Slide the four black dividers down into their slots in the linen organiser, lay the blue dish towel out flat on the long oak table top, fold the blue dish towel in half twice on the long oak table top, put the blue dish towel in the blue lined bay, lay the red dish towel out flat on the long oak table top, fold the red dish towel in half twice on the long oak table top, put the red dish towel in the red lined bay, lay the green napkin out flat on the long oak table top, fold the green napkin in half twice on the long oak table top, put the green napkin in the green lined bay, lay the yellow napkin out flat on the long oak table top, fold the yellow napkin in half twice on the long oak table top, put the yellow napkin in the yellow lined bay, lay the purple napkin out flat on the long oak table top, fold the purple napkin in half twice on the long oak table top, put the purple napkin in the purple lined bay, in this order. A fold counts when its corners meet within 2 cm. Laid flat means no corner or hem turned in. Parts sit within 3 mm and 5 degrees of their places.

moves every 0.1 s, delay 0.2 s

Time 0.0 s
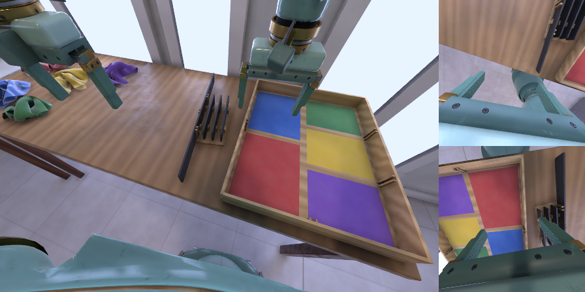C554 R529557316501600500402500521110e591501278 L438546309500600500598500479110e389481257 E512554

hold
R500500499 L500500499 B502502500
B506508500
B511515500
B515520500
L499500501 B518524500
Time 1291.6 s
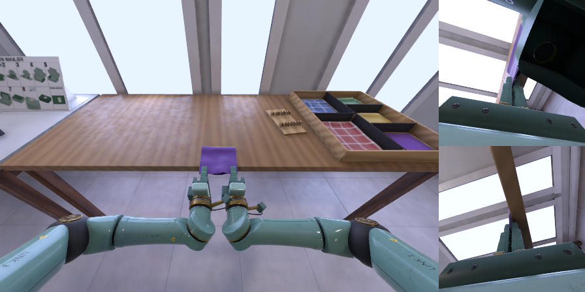C542 R515611340499503600495600497003e585595274 L488610340500504600505600496003e418593276 E500542

R500500500
hold
R500500499 L499500500
hold
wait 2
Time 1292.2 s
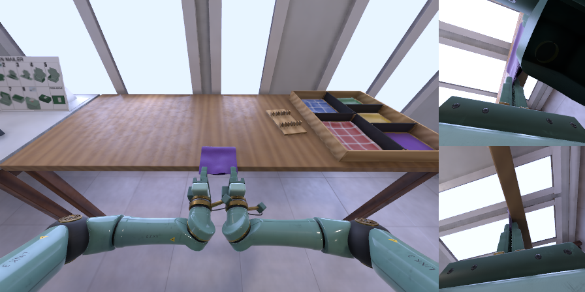C542 R515611340499503600495600497003e585595274 L488611340500504600505600496003e418593276 E500542

R500498500499500500500 L500498499
R500496500498500500500 L500496499499500500500
R500493500497500500500 L500493500497500500500
R500491500496500500500 L500490501495500500500
R500490500495500500500e502494505 L500489501495500500500
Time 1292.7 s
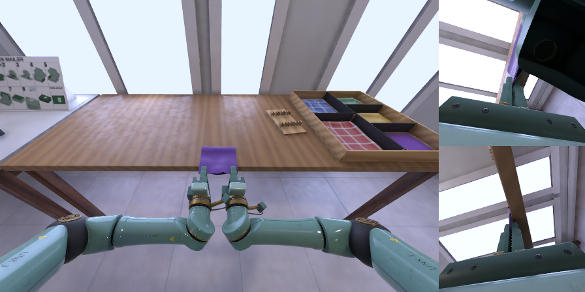C542 R515610340499505600495600495003e586594274 L488610340501505600505600495003e417593276 E500542

R500489500495500500500 L499489500495500500500
R500488500495500500500 L499488500495500500500
R500488500495500500500 L500488500495500500500
R500489500495500500500 L500489500496500500500
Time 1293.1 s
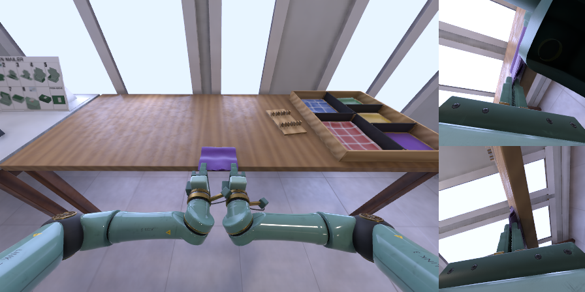C542 R515606341499512599495599488003e587592276 L488605340501513599505599487003e416591277 E500542

R500491499496500500500 L500491500496500500500
R500493499497500500500 L500493499497500500500e499495504
R500495500498500500500 L500495500498500500500
L500498500
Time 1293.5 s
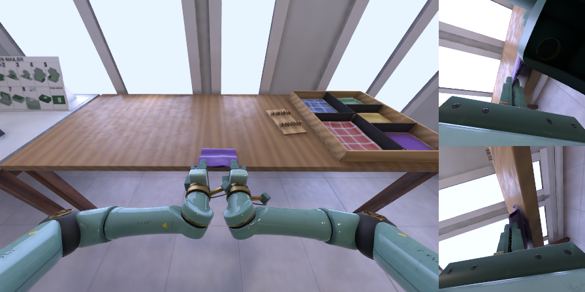C542 R515602340499519598495598481003e587591277 L488601341501519598505598481003e415590278 E500542

L500500499499500500500
R500499499
L500499500
L500499500
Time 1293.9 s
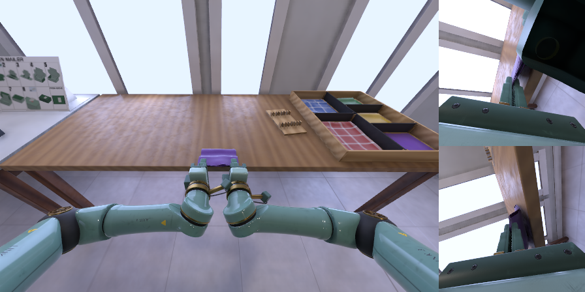C542 R515601341499520598495598480003e587591277 L488600340501521598505598479003e415589279 E500542

hold
hold
R500497500498500500500 L500497500499500500500
R500494501497500500500 L500494500497500500500
R500488501495499500500 L499488501495500500500
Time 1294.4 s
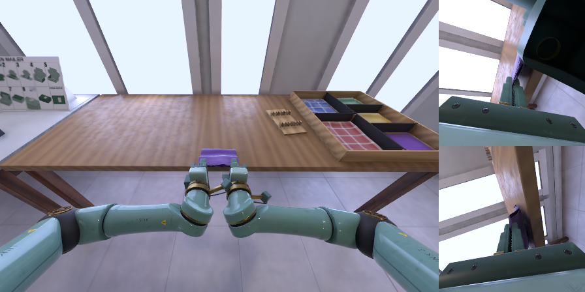C542 R515601341499520598495598480003e587591277 L488600341501521598505598479003e415589279 E500542

R500482502493499500500 L498483502493500500500
R501478503491500500500e497492509 L499479502491500500500
R501477503490500500500 L500477503490500500500
R500478504490500500500 L500477504490500500500
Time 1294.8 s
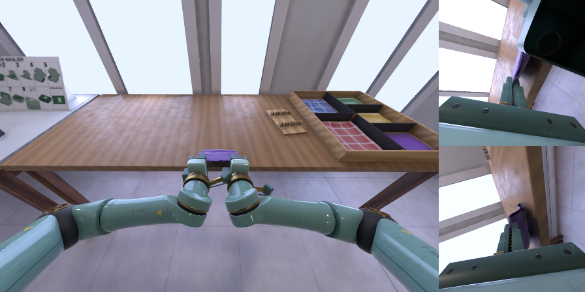C542 R515595342498529596495596471003e587590279 L487595341501529596505595470003e415587280 E500542

R499478506491500500500 L499477506492501500500e505489510
R499477507493500500500 L499477508493501500500e505487512
R500477509494500500500 L500478509493500500500e508488511
R500477510494500500500 L501479510494500500500
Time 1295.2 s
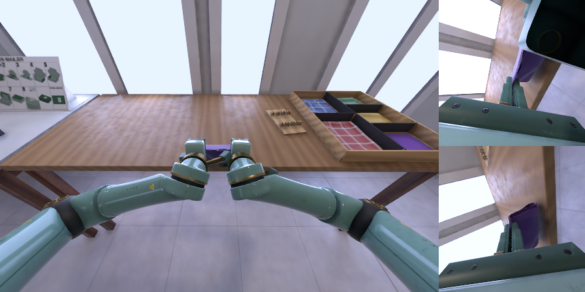C542 R515585344497542591495590458003e584586283 L487585344502542591505591458003e417584283 E500542

R500477511494500500500 L500478510494500500500
R500478511494500500500 L499478511494500500500
R501480512494500500500 L500478513494500500500
R500480513495500500500e493483512 L499479514495500500500
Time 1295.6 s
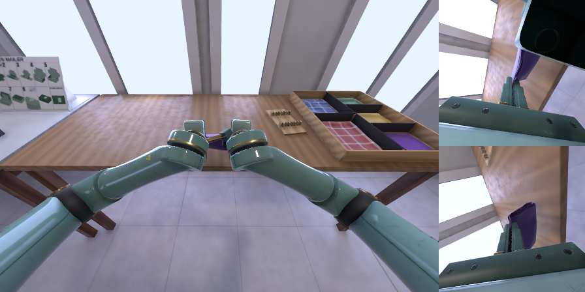C542 R515576349497550586496586449003e579582287 L487575348503551586505586449003e421579288 E500542

R499480515496500500500 L499480515496500500500
R499481516497500500500 L499481516497500500500
R499482516497500500500 L500482517497501500500
R499482516497500500500 L500482517497501500500
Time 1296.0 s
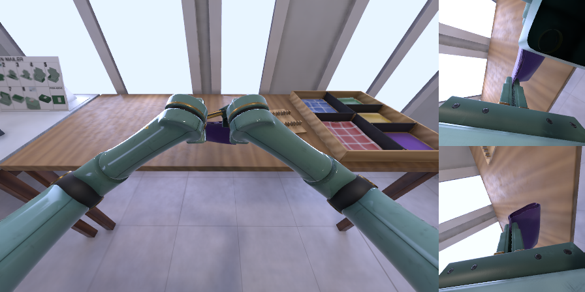C542 R514567355497557582496582443003e575575292 L487567355502557582505582443003e425572293 E500542

R499483516497499501500 L499483517497500500500
R500487513 L499486513
R500491508499500500500 L500491508499500500500
R499494504 L499495504
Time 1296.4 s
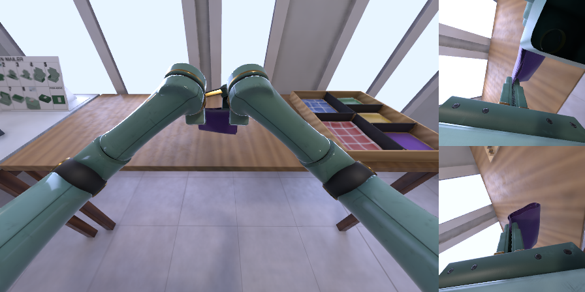C542 R514560362497561579496579439003e572568296 L487559363503561579504579439003e428565296 E500542

hold
L500499499
hold
hold
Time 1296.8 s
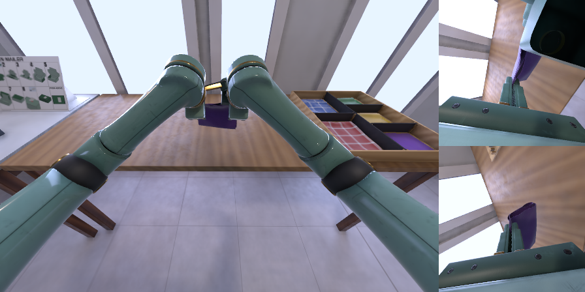C542 R514558364497561579496579439003e571565297 L487558365503561579504579438003e429563297 E500542

hold
hold
hold
hold
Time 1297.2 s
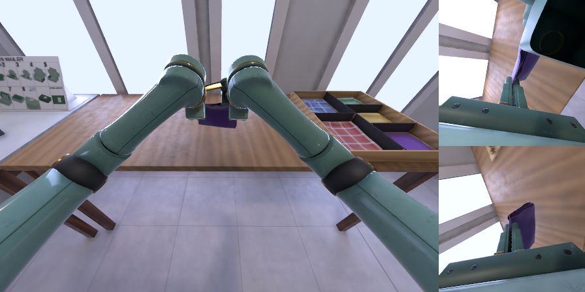C542 R514558364497561579496579439003e571565297 L487558364503561579504579439003e429563297 E500542

hold
B500497500
B500492500
B501486500
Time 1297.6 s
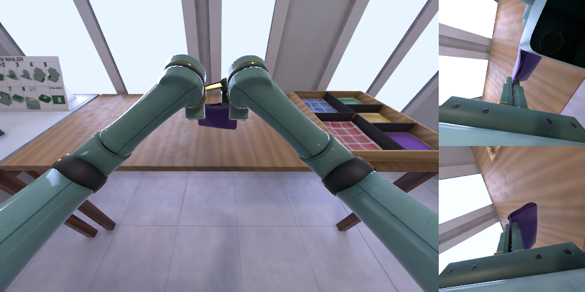C542 R514558364497561579496579439003e571565297 L487558364503561579504579439003e429563297 E500542

B502481500
B502476500
B503471500
B504466500
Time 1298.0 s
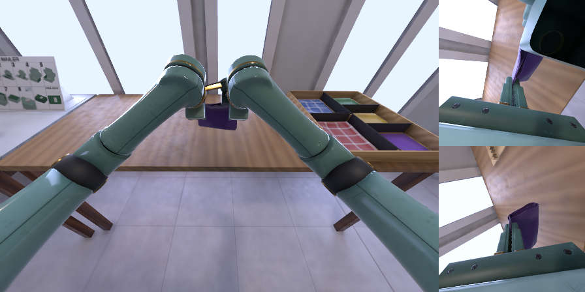C542 R514558364497561579496579439003e569565297 L487558364503561579504579439003e428563297 E500542

B504461500
B504456500
B504452500
B505448499
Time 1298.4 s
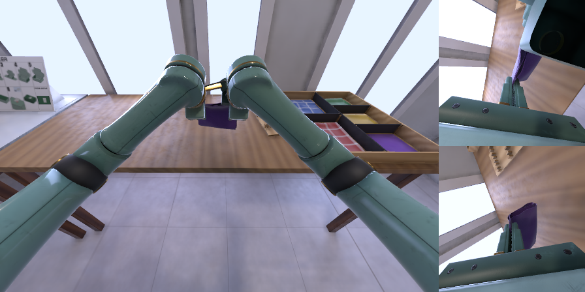C542 R514558364497561579496579439003e568565297 L487558364503561579504579438003e427563297 E500542

B506444499
B506441500
B506437500
B506434500
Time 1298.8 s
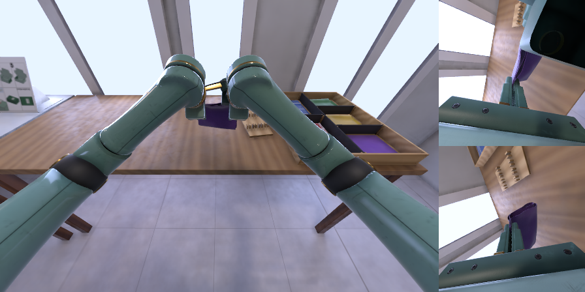C542 R514558364497561579496579439003e567565296 L487558364503561579504579438003e426563297 E500542

B506432500
B507430500
B507429500
B507428499
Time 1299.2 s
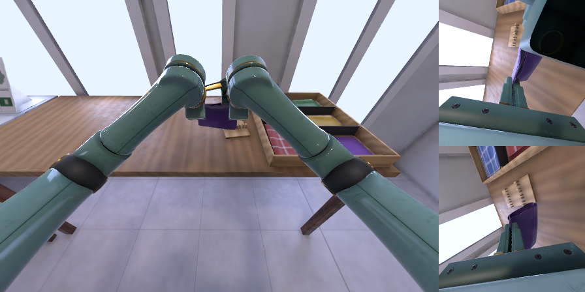C542 R514558364497561579496579439003e567565296 L487558364503561579504579439003e425563297 E500542

B507427499
B507426500
B507427500
B507427500
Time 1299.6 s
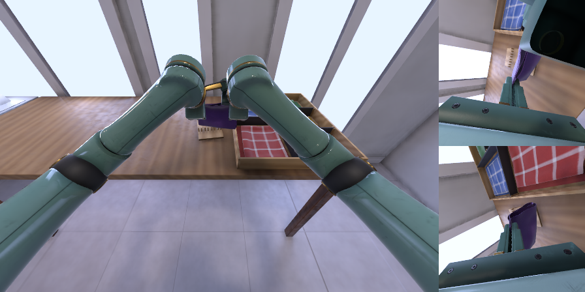C542 R514558364497561579496579439003e566565296 L487558364503561579504579439003e425563297 E500542

B507427500
B507429499
B507431499
B507432500
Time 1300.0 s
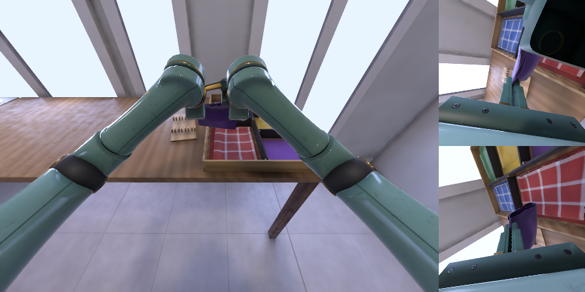C542 R514558364497561579496579439003e566565296 L487558364503561579504579439003e425563297 E500542

B506435500
B506438500
B506441500
B506444500
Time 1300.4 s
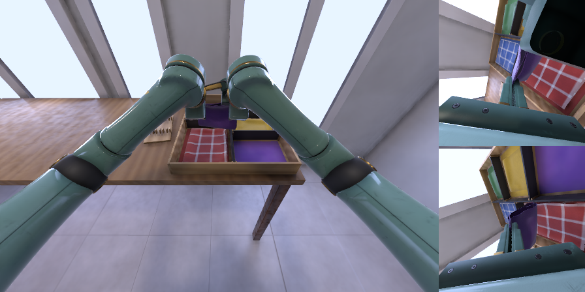C542 R514558364497561579496579439003e567565297 L487558364503561579504579438003e425563297 E500542

B505448499
B504452499
B504457500
B504461500
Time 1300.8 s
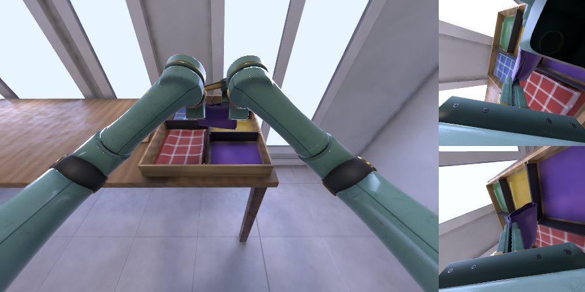C542 R514558364497561579496579439003e568565297 L487558364503561579504579438003e426563297 E500542

B503466500
B503471500
B503476500
B502481500
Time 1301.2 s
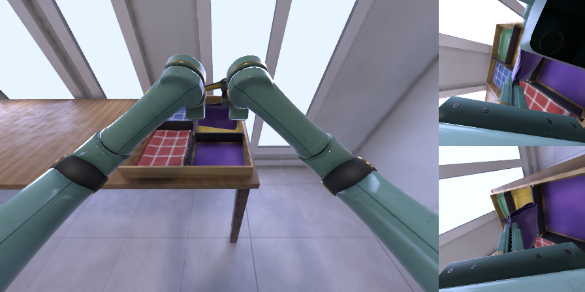C542 R514559364497561579496579439003e569565297 L487558364503561579504579438003e427563297 E500542

B501487500
B500493500
R499499499
hold
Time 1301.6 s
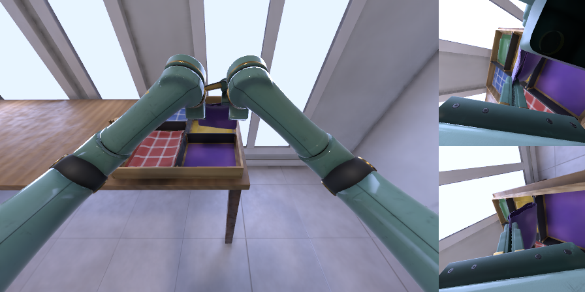C542 R514558364497561579496579439003e570565297 L487558364503561579504579439003e428563297 E500542

hold
hold
R498500500 L498500500
R495502501 L495502500
R491504502 L491505501
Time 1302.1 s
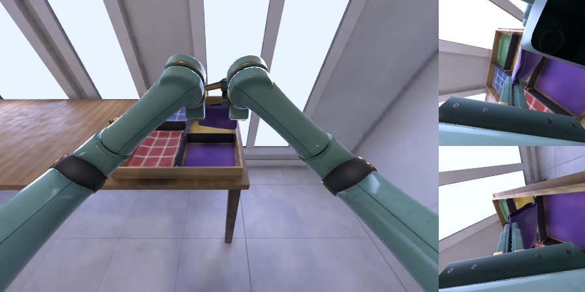C542 R514558364497561579496579439003e571565297 L487558364503561579504579439003e429563297 E500542

R488506503 L489507503
R487508504500499500500 L488508503
R489509505 L488509502
R492511504 L491511502
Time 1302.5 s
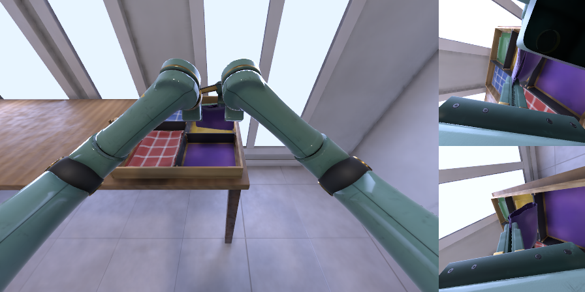C542 R511560365497561579496579439003e568565297 L484560365503561579504579438003e426564296 E500542

R494513503 L494513503501499500500
R497515503501500500500 L497515503
R499515503 L499516503
R500515503 L500515503
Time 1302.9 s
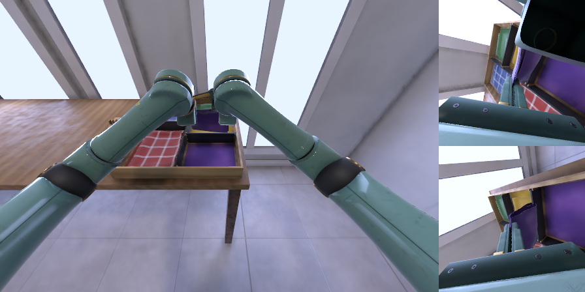C542 R507566368496561579496579439003e566566297 L480565367503561579505579439003e422567294 E500542

R501514503501500500500 L500514503501500500500
R500511502 L499510502
R500507501 L499506501
L500503500
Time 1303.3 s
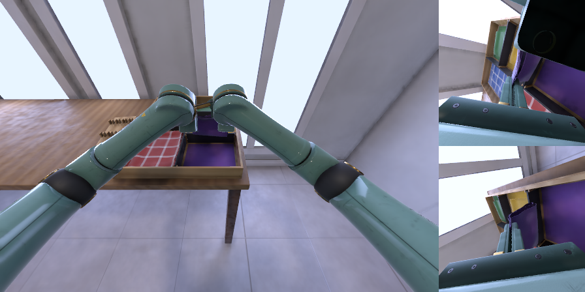C542 R506572369497560580496580440003e567569296 L479572368502560580505580440003e421570292 E500542

hold
hold
hold
hold
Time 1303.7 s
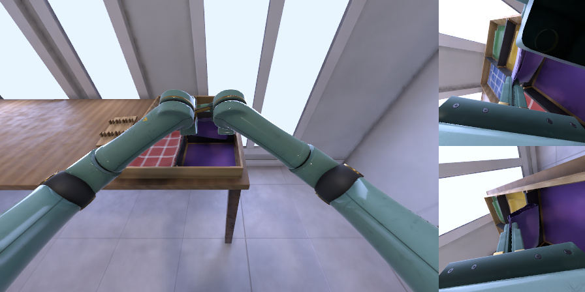C542 R506574370496560580496580440003e567570295 L479574369502560580505580440003e421571292 E500542

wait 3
R500499498 L500499498
R500500497 L500500497
R500501495 L500501495
R500502494 L500502494
R501504494 L500504495
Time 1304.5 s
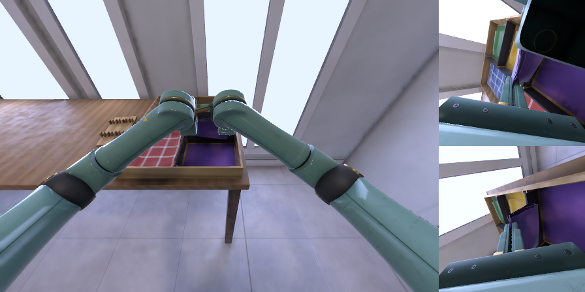C542 R506574369496560580496580440003e567570295 L479574368502560580505580440003e421572292 E500542

R501506495 L499505496
R500507498 L499506498
R500507500 L500508499
R500507500 L500508500
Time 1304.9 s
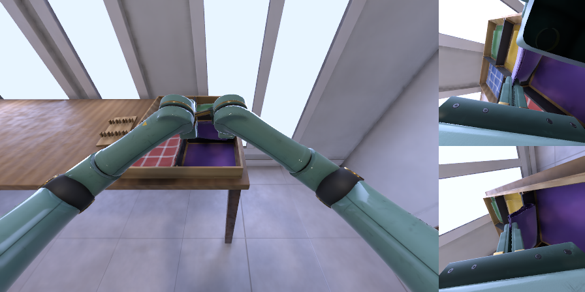C542 R507576367496560580496580440003e568572294 L479576366502560580505580440003e420573291 E500542

R500507500 L500507501
R500507502 L500507502
R500507503 L500507502
R500506503 L500507503
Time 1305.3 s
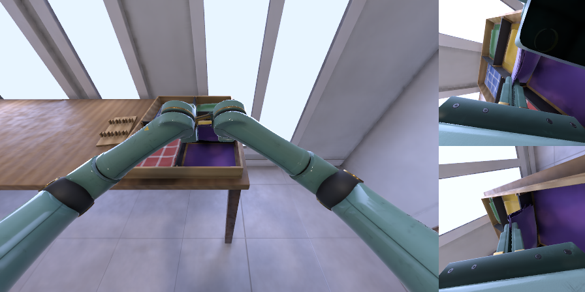C542 R506580367497560580496580440003e569574294 L479579367502560580505580440003e420574290 E500542

R500506503 L499506503
R500504502 L499504502
R500502501 L500502501
R500501500
